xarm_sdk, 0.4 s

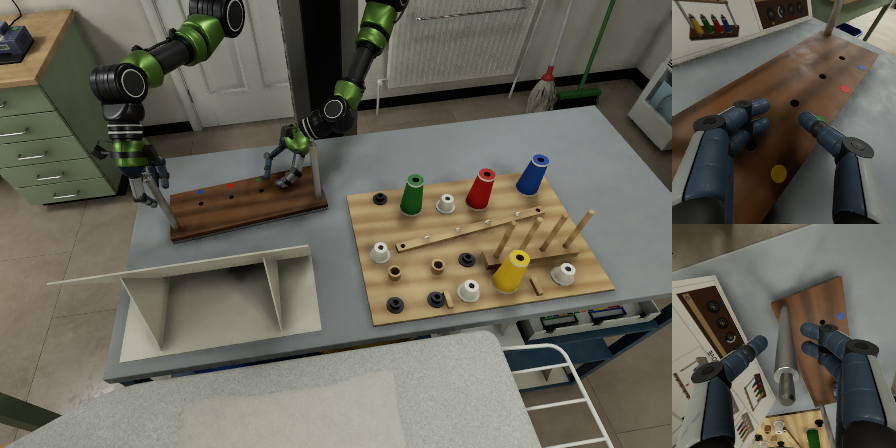R 543 -495 165, 0 0 -100, -97 23 0, 36, tips 0 -27 145, 12 26 146, -12 27 146. L 448 -237 44, 56 -66 -50, -76 -65 0, 31, tips 0 24 145, 12 -23 147, -12 -23 147. Base. Camera 1207 -209 813, -59 10 -80, 21 98 -4
right.set_servo_cartesian([543.0, -494.9, 164.7, 179.9, -0.1, -103.6])
right.set_gripper_position(245)
right.move_thumb(0.0, -27.1, 145.4)
right.move_index(11.5, 26.1, 146.3)
right.move_middle(-11.5, 26.7, 146.4)
left.set_servo_cartesian([447.6, -237.2, 44.2, -179.6, -60.1, -49.9])
left.set_gripper_position(206)
left.move_thumb(0.0, 24.4, 145.2)
left.move_index(11.5, -23.4, 146.5)
left.move_middle(-11.5, -23.1, 146.7)
base.move(0.0, 0.0, 0.0)

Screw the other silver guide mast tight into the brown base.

right.set_servo_cartesian([544.1, -493.2, 164.3, 179.8, 0.0, -52.6])
right.set_gripper_position(244)
right.move_thumb(0.0, -27.4, 145.9)
right.move_index(11.5, 27.0, 146.2)
right.move_middle(-11.5, 26.4, 146.9)
left.set_servo_cartesian([447.0, -236.2, 40.3, -180.4, -59.7, -49.2])
left.set_gripper_position(224)
left.move_thumb(0.0, 24.6, 145.2)
left.move_index(11.5, -23.3, 146.6)
left.move_middle(-11.5, -29.0, 148.3)
base.move(0.1, 0.0, 0.0)
